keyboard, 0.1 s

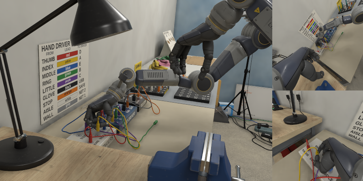R -111 433 963, 9 81 -58, -99 0 -14, 1, tips 18 35 106, 18 58 108, 6 45 63, -10 44 56, -22 42 51. L 160 162 762, -5 100 -2, 70 2 -72, 47, tips 15 -16 124, 21 -78 125, 4 -78 126, -12 -78 122, -27 -80 110. Base. Camera 500, 2 28 96, 100 -6 0

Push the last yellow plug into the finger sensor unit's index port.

R> f1 x1
